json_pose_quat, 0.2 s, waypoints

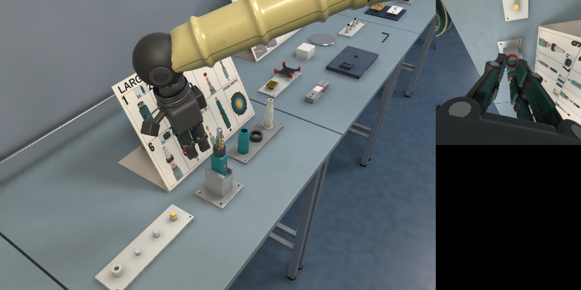R 817 -114 1025, -3 -30 -95, 90 -42 10, 18. Camera 418 377 1554, 43 -63 -65, -82 -57 0
{"arm": {"position": [0.817, -0.114, 1.025], "rotation": [0.118, 0.838, 0.525, -0.093], "gripper": 0.018}}

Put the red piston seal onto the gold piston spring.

{"arm": {"position": [0.812, -0.141, 1.042], "rotation": [0.086, 0.862, 0.494, -0.069], "gripper": 0.013}}
